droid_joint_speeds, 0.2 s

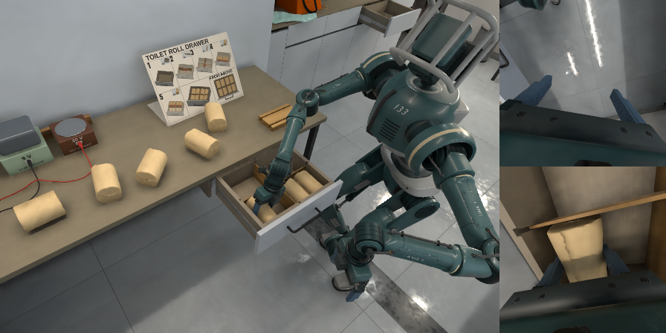R joints 76 -9 -103 52 -104 62 127, 530 112 726, 21 12 -97, -84 -48 -24, 68. L joints 13 82 -10 107 83 -96 19, 370 459 874, 0 0 -100, 0 100 0, 110. Torso joints 323. Base. Camera 742 817 1727, -14 -68 -72, -99 13 7

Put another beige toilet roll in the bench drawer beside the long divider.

[-0.06, -0.04, -0.01, -0.11, -0.01, -0.05, -0.06, 0.39, 0.01, 0.00, 0.00, 0.00, 0.00, 0.00, 0.00, 0.00, 0.000, 0.000, 0.000, 0.00]
